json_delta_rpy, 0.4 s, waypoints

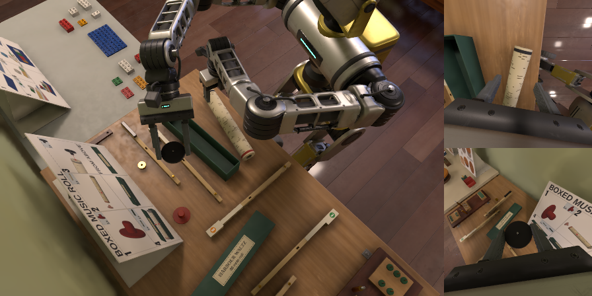R 555 138 1131, 19 68 -71, 96 -26 0, 52. L 314 -127 881, -1 0 -100, -100 -6 1, 68. Base. Camera 622 478 1805, -22 -40 -89, -90 43 3

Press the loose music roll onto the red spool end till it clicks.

{"right": {"position": {"x": -0.1, "y": 0.4, "z": 0.0}, "grip": 0.39}, "left": {"position": {"x": 0.9, "y": -16.4, "z": -20.6}, "rotation": {"roll": -0.1, "pitch": -0.5, "yaw": 0.0}}, "base": {"forward": -0.1, "left": 0.0, "turn_left": 0.0}}
